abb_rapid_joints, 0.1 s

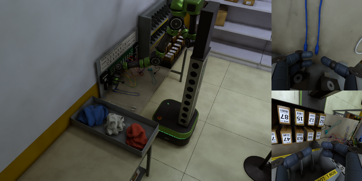R joints 39 -17 143 -1 -108 -138, 299 -321 315, 11 46 -88, -24 87 43, 22, tips 0 -20 130, 12 18 131, -12 19 130. L joints 22 14 62 -40 -65 -82, 525 462 44, 18 0 -98, -21 98 -3, 18, tips 0 18 129, 12 -17 130, -12 -17 131. Torso joints 760. Base. Camera -423 1809 1490, 35 -66 -67, -88 -48 1
T_ROB_R: MoveAbsJ [38.9,-16.9,142.8,-0.7,-107.5,-137.6], vmax, fine, tool0;
T_ROB_R: g_MoveTo 21.7;
T_ROB_R: Set_thumb [0.0,-20.0,129.5];
T_ROB_R: Set_index [11.5,18.4,130.6];
T_ROB_R: Set_middle [-11.5,19.1,130.4];
T_ROB_L: MoveAbsJ [22.2,14.3,61.5,-40.1,-64.8,-82.5], vmax, fine, tool0;
T_ROB_L: g_MoveTo 17.8;
T_ROB_L: Set_thumb [0.0,18.1,129.3];
T_ROB_L: Set_index [11.5,-17.1,130.4];
T_ROB_L: Set_middle [-11.5,-16.6,130.7];
Set_torso [759.7];
Set_base [0.0,0.0,0.0];

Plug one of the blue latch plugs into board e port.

T_ROB_R: g_MoveTo 21.5;
T_ROB_R: Set_thumb [0.0,-20.2,129.6];
T_ROB_R: Set_index [11.5,18.7,130.7];
T_ROB_R: Set_middle [-11.5,19.2,130.5];
T_ROB_L: MoveAbsJ [22.1,14.5,60.4,-40.4,-64.0,-81.6], vmax, fine, tool0;
T_ROB_L: Set_thumb [0.0,18.1,129.6];
T_ROB_L: Set_index [11.5,-16.6,130.6];
T_ROB_L: Set_middle [-11.5,-16.8,130.8];
Set_base [0.1,0.0,0.0];
